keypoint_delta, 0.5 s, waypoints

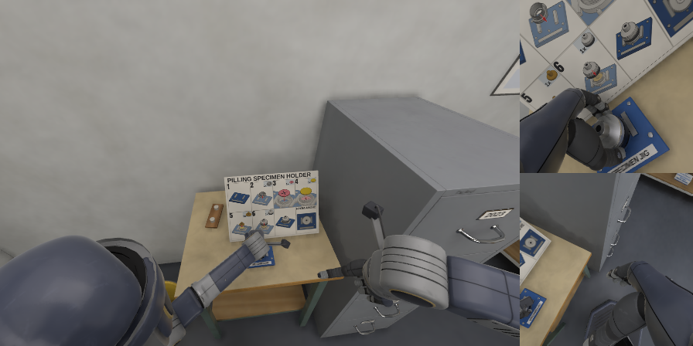R 192 469 200, -49 83 26, 87 47 14, 96, tips 15 -12 123, 21 106 124, 4 106 125, -13 107 122, -28 104 102. L -4 755 432, 0 100 -2, 5 -2 -100, 49, tips 19 -11 125, 24 -75 125, 6 -75 125, -10 -42 56, -22 -42 51. Base. Camera 790, 0 62 78, 100 0 0

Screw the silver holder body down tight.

R500500500 L502500499466501530534499474t493482497i499510499m500509498r500500500l500500500 B500500500
